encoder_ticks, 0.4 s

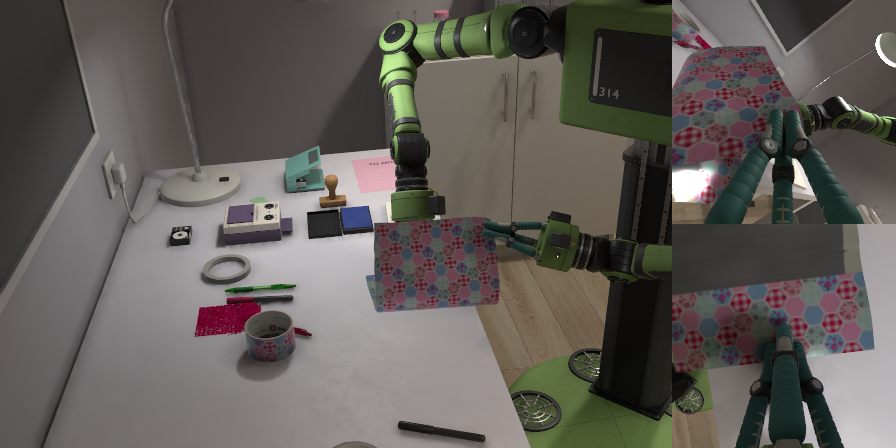R joints 9 82 -47 123 55 -32 -22, 385 -278 18, 42 34 -84, 88 -39 27, 15. L joints 50 25 -113 106 -89 -48 35, 359 -135 135, 44 -88 19, -21 11 97, 4. Torso joints 688. Camera 1372 462 801, -63 -61 -48, -66 75 -7
2147,2981,1512,3449,2671,1688,1796,15,2620,2329,758,3252,1033,1499,2451,4,688

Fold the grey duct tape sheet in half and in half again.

2137,3020,1509,3463,2689,1714,1797,15,2663,2272,709,3292,1303,1583,1933,0,688
